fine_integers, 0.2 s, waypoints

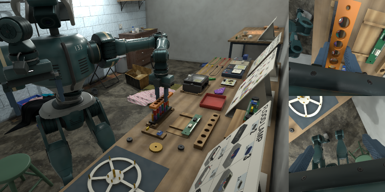R 379 -161 1082, 0 0 -100, 0 -100 0, 110. L 341 340 911, 0 0 -100, 94 34 0, 34. Base. Camera 969 -195 1328, -74 51 -44, 59 80 -6
37943,-16077,108242,-31402,-9,6,11000,34129,34013,91129,18041,25675,10,3352,0,0,0

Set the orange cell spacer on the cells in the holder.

37950,-16078,108238,-31403,-8,5,11000,33462,33794,90506,18038,25675,12,16,-12,9,4
